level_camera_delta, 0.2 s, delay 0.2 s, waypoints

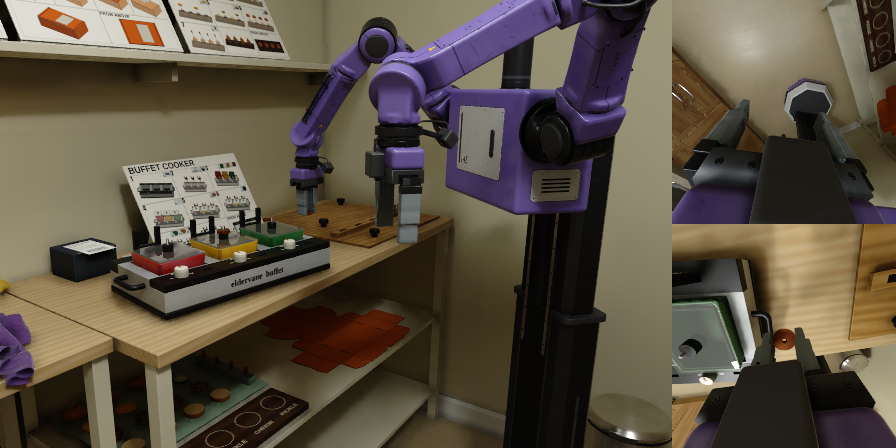R -80 338 1556, 0 100 1, 58 -1 82, 31. L 92 202 818, 0 100 0, -24 0 97, 94. Base. Camera 472, 0 24 97, 100 -1 0

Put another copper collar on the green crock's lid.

R452473443499499500490 L500500500500500500500 B500500500
